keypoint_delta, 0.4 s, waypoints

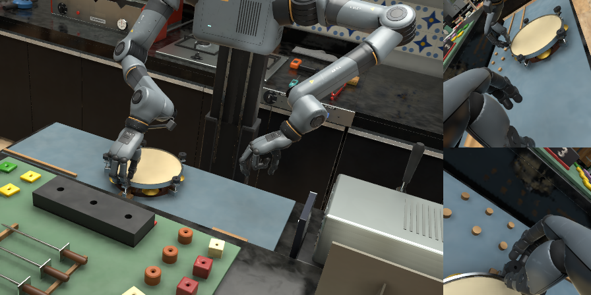R -167 735 1101, 1 100 1, -47 2 -88, 18, tips 16 29 124, 25 64 125, 6 64 124, -13 41 58. L 201 674 1127, 1 100 0, 99 -1 15, 55, tips 16 -11 123, 27 -83 125, 6 -83 125, -13 -40 66. Base. Camera 815, 7 48 88, 99 -14 0

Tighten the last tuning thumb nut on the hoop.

R500498497502502468491500529t502508498i500497499m500497498r500502498 L499500500506500499497500499t500500500i500500500m500500500r500500500 B500500500
